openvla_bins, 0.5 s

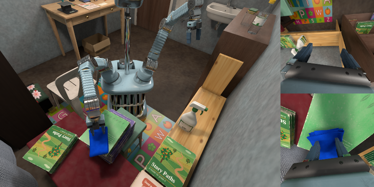R -248 229 858, -3 79 61, 97 -12 21, 50. L 376 -378 1018, 14 84 52, 79 -41 45, 94. Camera 1476, 7 -67 -73

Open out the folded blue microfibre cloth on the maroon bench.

127 128 128 128 127 127 98 128 128 128 128 128 128 255
